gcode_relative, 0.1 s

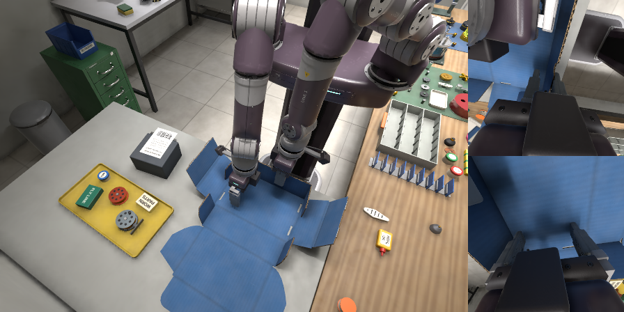R 418 -70 15, 0 0 -100, 100 -3 0, 93. L 352 27 67, 4 -1 -100, -100 3 -4, 26. Base. Camera 773 83 710, -53 -28 -80, -46 89 0

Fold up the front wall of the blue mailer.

T1 G91 G1 X0.0 Y0.0 Z0.0 A0.0 B0.0 C0.0 S94.0
T2 G91 G1 X-2.0 Y0.3 Z-0.2 A0.1 B0.2 C-0.1 S0.0
